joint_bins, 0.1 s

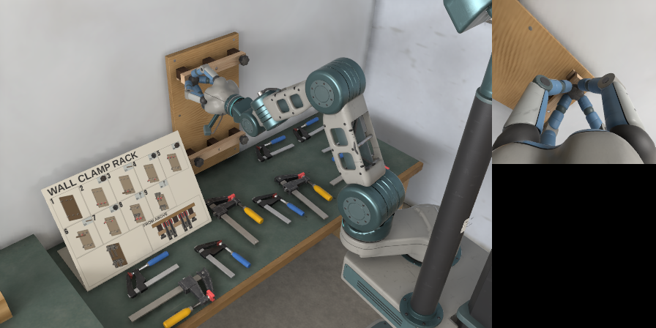R joints -62 50 21 116 8 -46 7, 740 238 412, 99 11 -1, 1 -2 100, 23, tips 0 -18 156, 23 0 157, 0 24 157, -19 0 157. Torso joints 557. Base. Camera -404 855 1119, 65 -45 -61, -57 -82 0

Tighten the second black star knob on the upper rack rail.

124 133 129 126 126 128 161 13 128 128 128 128 128 128 128 128 128 128 128 128 128 128 128 128
